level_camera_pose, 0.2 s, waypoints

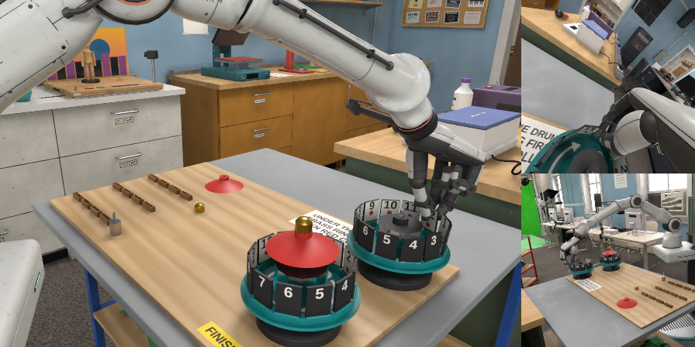R 336 338 748, 8 100 0, 87 -6 49, 0, tips 22 56 177, 34 77 178, 9 77 178, -14 60 80, -31 60 72. Base. Camera 465, 1 34 94, 100 -2 0
R584585437508600500587494549000t500500500i500500500m500500500r500500500l500500500 B500500500

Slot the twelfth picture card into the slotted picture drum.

R584584437508600500587493548004t500498501i500503500m500503500l501500500 B499500500
